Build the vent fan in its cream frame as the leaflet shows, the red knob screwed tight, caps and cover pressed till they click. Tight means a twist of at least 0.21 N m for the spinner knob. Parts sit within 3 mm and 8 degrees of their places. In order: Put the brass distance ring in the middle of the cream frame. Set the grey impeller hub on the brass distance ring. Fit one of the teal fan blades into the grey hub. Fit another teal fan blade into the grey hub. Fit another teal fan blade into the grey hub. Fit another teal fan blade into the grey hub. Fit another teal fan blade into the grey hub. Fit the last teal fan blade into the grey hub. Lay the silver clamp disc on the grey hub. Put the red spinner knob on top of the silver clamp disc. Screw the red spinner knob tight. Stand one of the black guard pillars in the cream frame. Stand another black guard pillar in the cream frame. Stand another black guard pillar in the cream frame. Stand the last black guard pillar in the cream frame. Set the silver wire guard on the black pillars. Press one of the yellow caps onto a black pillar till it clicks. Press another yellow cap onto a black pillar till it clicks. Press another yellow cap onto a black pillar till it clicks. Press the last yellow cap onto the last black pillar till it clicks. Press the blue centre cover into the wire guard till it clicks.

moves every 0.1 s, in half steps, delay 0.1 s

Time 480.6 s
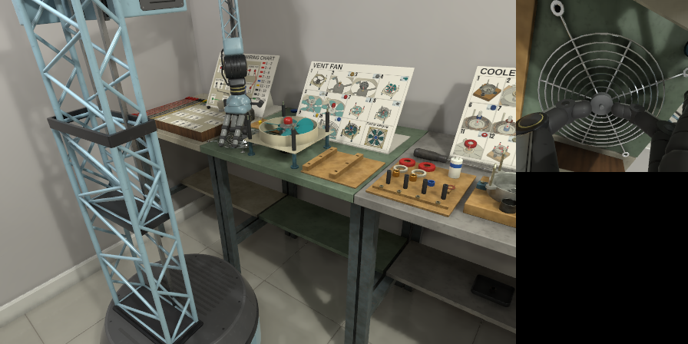C527 R477627589500600500460500408028t500472658i530626655m500524660r470624657e467449624

R489404503500502500500
R494386494500506500500
R505380482500510500500
R526386462499512502500e524380445
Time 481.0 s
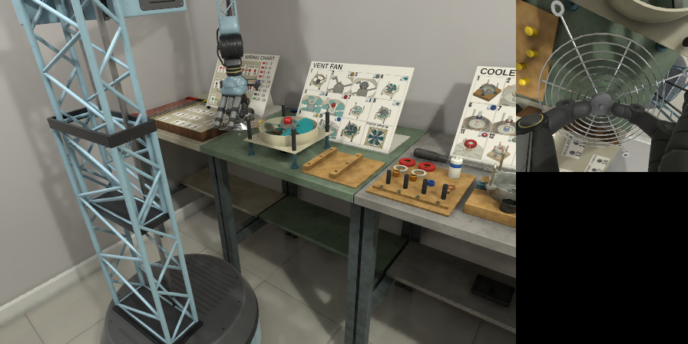C527 R476607588501600500458500409028t500472658i530626655m500524660r470625657e465430622

R548398447499512502500e548392426
R569418433499508502500e576412410
R587438427e593430399
R596462423499496502500e598456399
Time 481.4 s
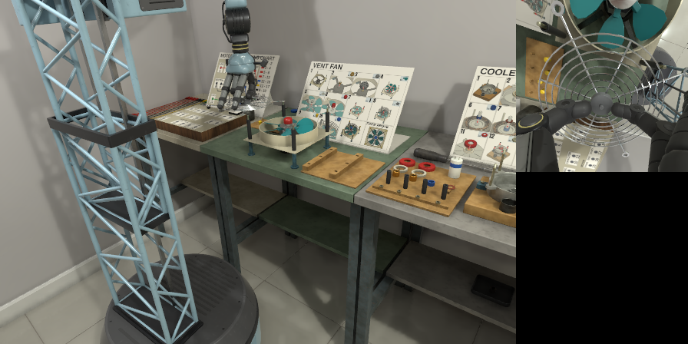C527 R486587577500600500452500412028t500472658i530626655m500524660r470625657e473408608

R598480427500492500500e599474397
R598492427500492500500e587490411
R599496425500492500500e574498420
R593502433500492500500e567506425
